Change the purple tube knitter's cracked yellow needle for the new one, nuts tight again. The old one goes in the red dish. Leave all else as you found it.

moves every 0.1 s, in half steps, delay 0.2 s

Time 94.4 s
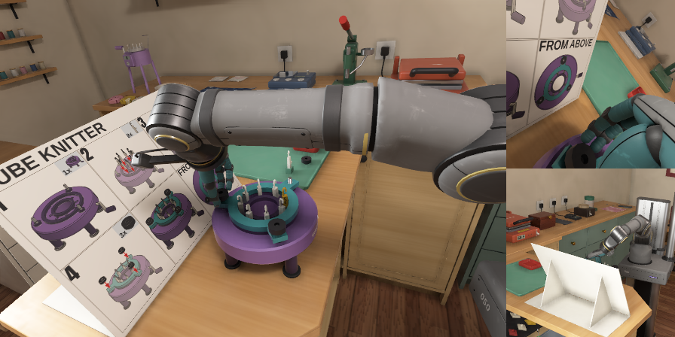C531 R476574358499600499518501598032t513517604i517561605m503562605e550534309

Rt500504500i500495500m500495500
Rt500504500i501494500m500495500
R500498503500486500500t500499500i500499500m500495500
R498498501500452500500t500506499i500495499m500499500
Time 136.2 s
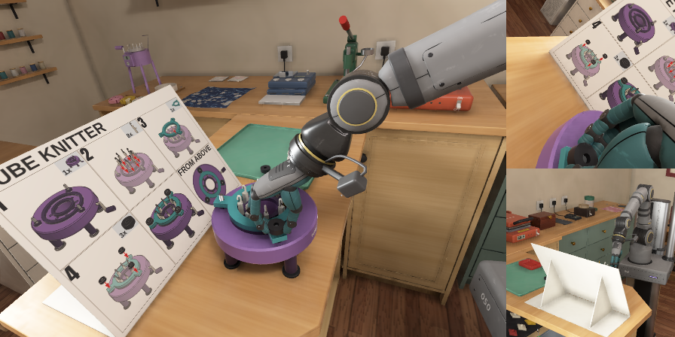C531 R500574332501600500401501515018t515524604i517555605m503555605e596500308

R500500503500442500500t502535482i500477490
R500500503500424500500
R500500503500404500500t499534482i504476490
R501500502498386501500e448532569
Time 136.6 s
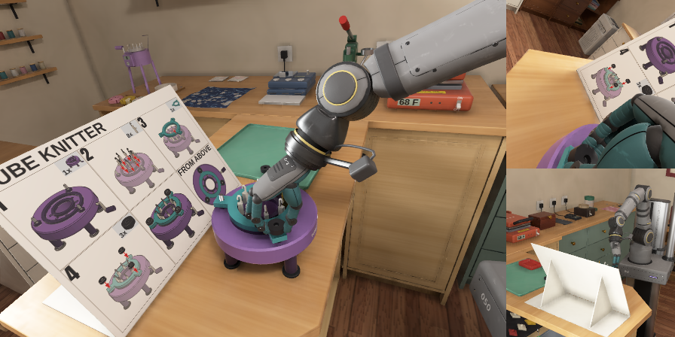C531 R501574332501600500401501484016t517525604i514555605m502554605e594501311

R501498502498378501500
R500498503498376501500
R500498503500374500500t497534482m502487494
R500500503500374500500
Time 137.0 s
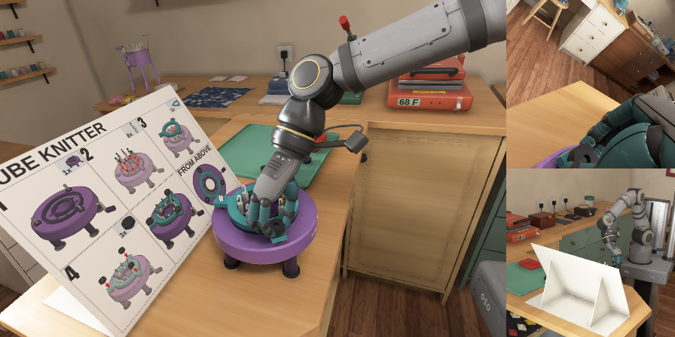C531 R501574332501600501429501429016t517525604i515554605m502553605e587505320

R500500503500382500500
R500500503500414500500
Rt496534482
hold
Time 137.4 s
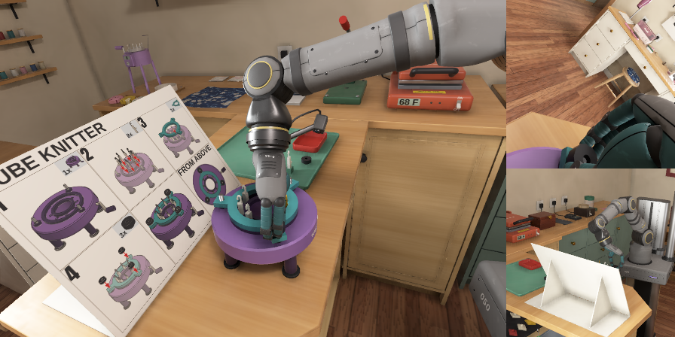C531 R501574333500600501489501401016t517525604i515554605m502554605e574515331

hold
hold
Rt496534482
Rt497519493i501488496m501493497
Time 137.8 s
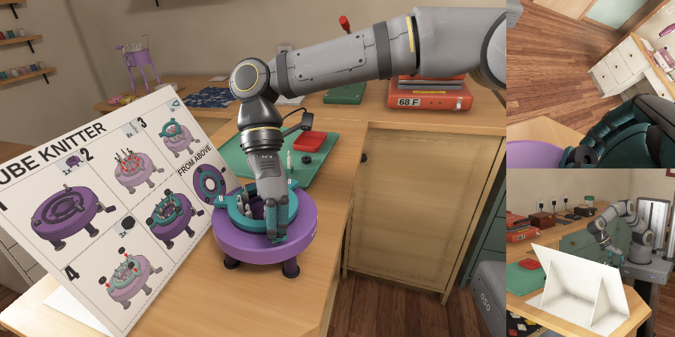C531 R502574333500600500503500400017t515525604i515554605m502554605e570519332

Rt501500500i499500500m500499500
Rt501499500i500501500m500501500
Rt501499500i499502500m500501500
Rt500499500i500502500m500502500
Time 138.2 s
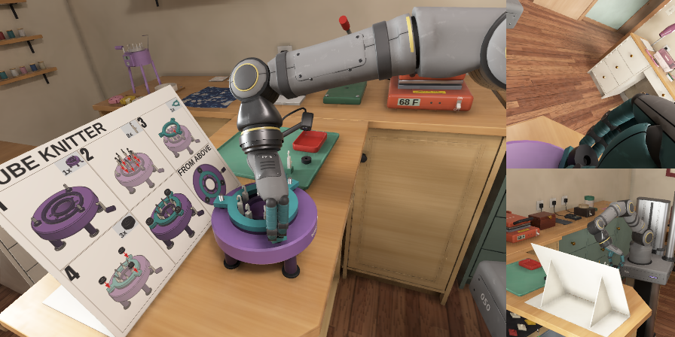C531 R502574333500600500503500400020t515523604i515555605m502555605e570519332

Rt500499500i500502500m500503500
Rt499492500i501509500m500508500
Rt498491500i502509500m501507500
Rt498494500i502506500
Rt498498500i502500500
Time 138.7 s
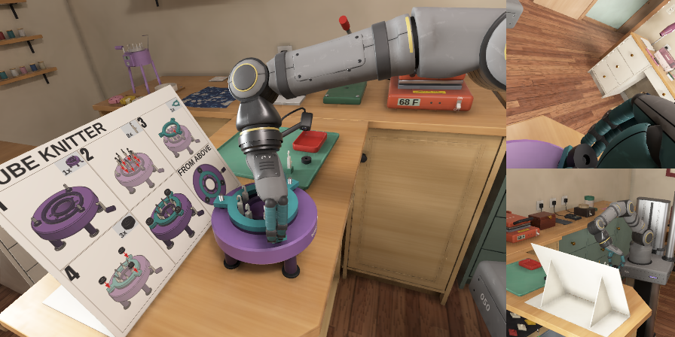C531 R501574333500600501503501400027t515520604i515559605m502559605e570519332

Rt499501500
R497498500
R497498500500524500500
R496500498500566500500
R497500497500606500500
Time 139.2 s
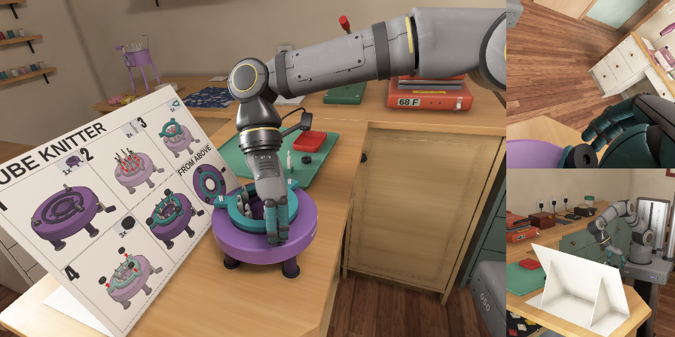C531 R501574333500600501503501400037t513515604i518564605m503564605e570519332

R500498497500630500500
R500498500500638500500
R501498502500642500500
R500498503498640501500
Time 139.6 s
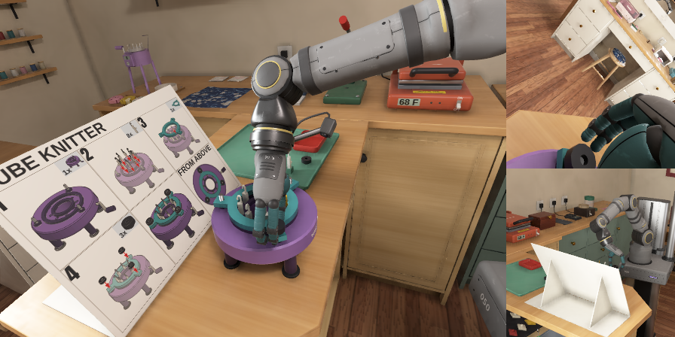C531 R501574332501600501458501409036t513515605i518564605m503564605e579511328

R501498502500634503500
R500498503501624502500
R498498501501606502500
R497498500501590502500
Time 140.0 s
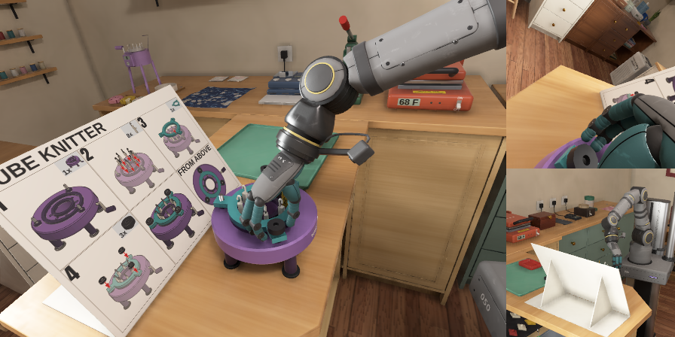C531 R500575332502600500406502466036t513515605i518564605m503564605e591502315

R496498498500580503500
R494498499503568503500
R496498501503546503500
hold
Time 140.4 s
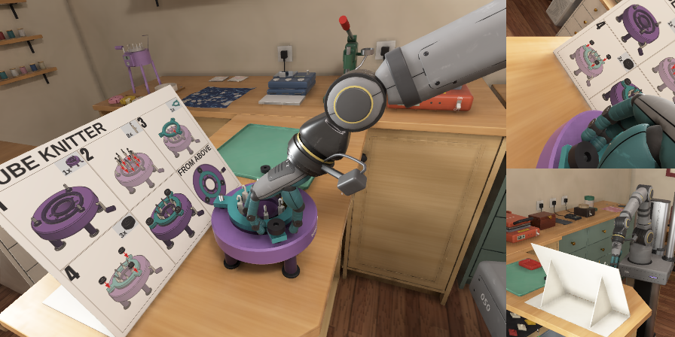C531 R500575332502600499402502521036t513515605i518564605m503564605e596500308

R498498501500510500500
hold
R498500501
hold
